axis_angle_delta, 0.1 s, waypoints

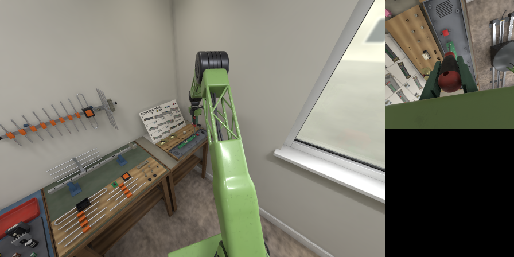R 945 -119 165, -1 0 -100, -88 -48 1, 32. Base. Camera 25 170 760, 79 -23 -56, -28 -96 0

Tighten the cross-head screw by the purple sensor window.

position: 0.0 0.0 0.4; rotation: -0.90 0.01 0.44 0.1; gripper: 0.0
base: 0.0 0.0 0.0
